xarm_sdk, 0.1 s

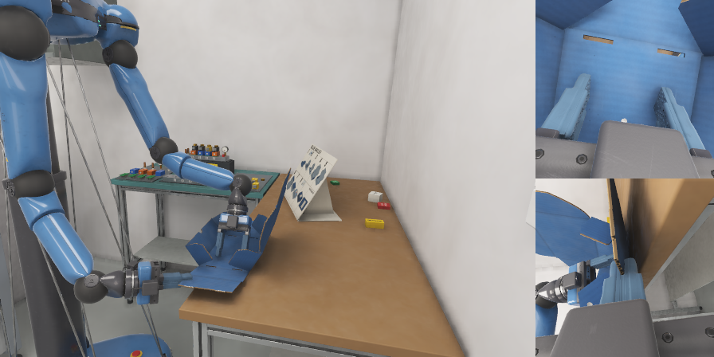R 439 -198 24, 87 47 -12, -2 -21 -98, 2. L 526 -36 20, -4 -50 -86, -100 10 0, 70. Base. Camera 706 -943 507, -8 96 -25, 100 9 3
right.set_servo_cartesian([439.2, -197.6, 23.9, -97.2, -10.2, -60.5])
right.set_gripper_position(19)
left.set_servo_cartesian([526.5, -36.1, 20.2, -179.7, -30.2, -95.6])
left.set_gripper_position(632)
base.move(0.0, 0.0, 0.0)

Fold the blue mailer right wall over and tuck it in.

right.set_servo_cartesian([440.2, -193.7, 35.4, -100.9, -15.7, -59.7])
right.set_gripper_position(0)
left.set_servo_cartesian([524.0, -35.6, 14.9, -179.7, -29.9, -95.7])
left.set_gripper_position(636)
base.move(0.1, 0.0, 0.0)
